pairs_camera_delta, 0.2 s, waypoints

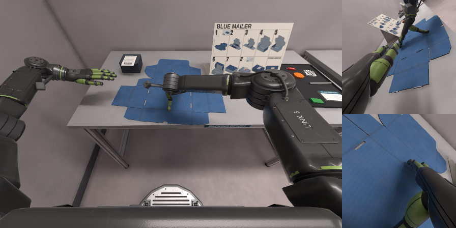R -5 -77 685, 0 62 79, 7 -79 61, 96, tips 15 -37 105, 27 143 97, 4 149 103, -18 144 98, -38 124 85. L -349 -118 615, 38 49 79, -89 42 16, 29, tips 55 -104 74, 26 -143 97, 5 -153 102, -18 -145 97, -40 -123 85. Base. Head 0 52. Camera 1309, 0 -61 -79

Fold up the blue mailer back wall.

R: position x=+0 y=-2 z=-3 rotation rx=+0.5 ry=+0.5 rz=+0.6 thumb thumb_x=-1 thumb_y=+1 thumb_z=+2 index index_x=+1 index_y=+0 index_z=+0 middle middle_x=+0 middle_y=+5 middle_z=-3 ring ring_x=+0 ring_y=+1 ring_z=-1 little little_x=-1 little_y=+1 little_z=-2 | L: position x=+0 y=+0 z=+0 rotation rx=+0.0 ry=-0.2 rz=+0.3 grip=+1 thumb thumb_x=+0 thumb_y=+0 thumb_z=+0 index index_x=+0 index_y=+0 index_z=+0 middle middle_x=+0 middle_y=+0 middle_z=+0 ring ring_x=+0 ring_y=+0 ring_z=+0 little little_x=+0 little_y=+0 little_z=-1
